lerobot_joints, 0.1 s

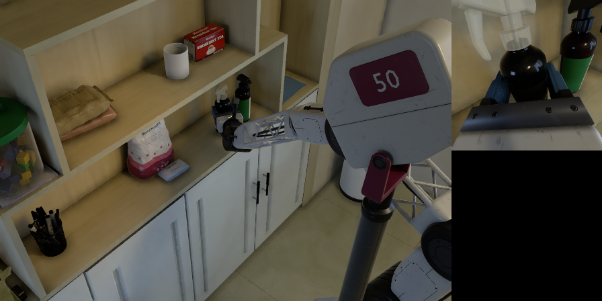R joints -31 -14 80 66 -155 44 -19, 844 421 121, 97 23 0, 23 -97 0, 62. Camera -655 506 1222, 75 -5 -66, -7 -100 -1
{"j1.pos": -30.5, "j2.pos": -14.3, "j3.pos": 79.6, "j4.pos": 66.1, "j5.pos": -154.8, "j6.pos": 44.4, "j7.pos": -18.5, "grip.pos": 66}

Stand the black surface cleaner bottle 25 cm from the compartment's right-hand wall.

{"j1.pos": -30.5, "j2.pos": -13.2, "j3.pos": 79.9, "j4.pos": 65.3, "j5.pos": -155.3, "j6.pos": 45.0, "j7.pos": -18.0, "grip.pos": 56}
